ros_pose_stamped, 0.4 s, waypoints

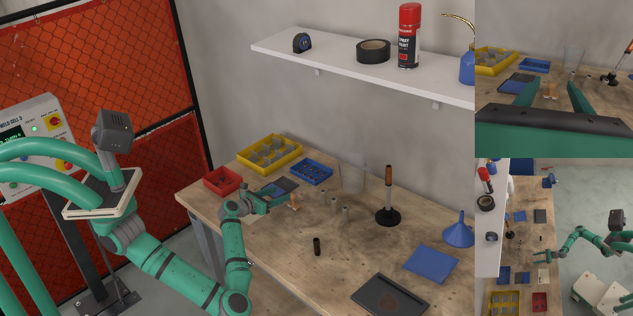R 535 438 118, 65 70 -28, 73 -68 0, 70. Camera 728 -1060 1280, -19 82 -54, 98 12 -16
pose: {position: {x: 0.5351, y: 0.4384, z: 0.1177}, orientation: {x: -0.734, y: -0.318, z: -0.550, w: 0.241}}
gripper: {position: 0.0701}

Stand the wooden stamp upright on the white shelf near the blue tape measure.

pose: {position: {x: 0.5338, y: 0.4353, z: 0.1073}, orientation: {x: -0.733, y: -0.318, z: -0.551, w: 0.241}}
